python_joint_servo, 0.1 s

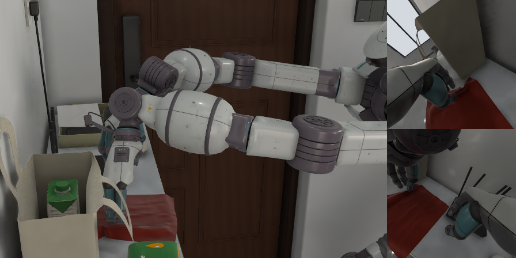R joints 131 19 -83 68 -107 68 -133, 968 47 1041, -3 17 -99, 99 14 0, 30, tips 21 33 153, 30 83 154, 6 83 155. L joints 133 19 -92 46 60 -104 103, 1006 271 1013, 4 -3 -100, -14 -99 2, 14, tips 22 -42 152, 30 -77 154, 6 -76 155. Torso joints 311. Camera 1045 1403 1679, -18 -91 -37, -98 19 1
right.servo_j([2.286, 0.332, -1.443, 1.188, -1.860, 1.179, -2.327])
right.gripper.move(0.030)
right.move_thumb(0.021, 0.033, 0.153)
right.move_index(0.030, 0.083, 0.154)
right.move_middle(0.006, 0.083, 0.155)
left.servo_j([2.325, 0.330, -1.603, 0.797, 1.039, -1.818, 1.800])
left.gripper.move(0.014)
left.move_thumb(0.022, -0.042, 0.152)
left.move_index(0.030, -0.077, 0.154)
left.move_middle(0.006, -0.076, 0.155)
torso.move(0.311)

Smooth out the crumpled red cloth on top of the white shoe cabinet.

right.servo_j([2.282, 0.336, -1.439, 1.191, -1.853, 1.179, -2.326])
right.move_thumb(0.021, 0.032, 0.153)
right.move_index(0.030, 0.082, 0.155)
left.servo_j([2.315, 0.321, -1.635, 0.787, 1.047, -1.801, 1.803])
left.gripper.move(0.016)
left.move_thumb(0.022, -0.039, 0.154)
torso.move(0.313)
